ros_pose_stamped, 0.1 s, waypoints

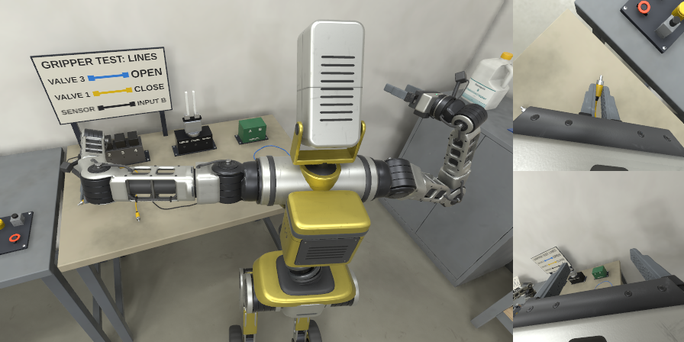R 299 -298 451, 88 47 -7, 45 -86 -23, 110. L 233 686 68, -36 25 -90, 67 74 -6, 11. Base. Camera -490 242 860, 72 -12 -68, -10 -99 7
right_pose: {position: {x: 0.2987, y: -0.2982, z: 0.4513}, orientation: {x: -0.726, y: -0.093, z: -0.637, w: 0.244}}
right_gripper: {position: 0.1100}
left_pose: {position: {x: 0.2332, y: 0.6861, z: 0.0679}, orientation: {x: -0.354, y: -0.907, z: -0.054, w: 0.221}}
left_gripper: {position: 0.0111}
base: {forward: 0.0000, left: 0.0000, turn_left: 0.000}

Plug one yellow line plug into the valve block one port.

right_pose: {position: {x: 0.2993, y: -0.2974, z: 0.4512}, orientation: {x: -0.725, y: -0.093, z: -0.637, w: 0.244}}
left_pose: {position: {x: 0.2536, y: 0.6892, z: 0.0679}, orientation: {x: -0.493, y: -0.840, z: -0.083, w: 0.212}}
left_gripper: {position: 0.0000}
base: {forward: 0.0000, left: -0.0001, turn_left: 0.000}
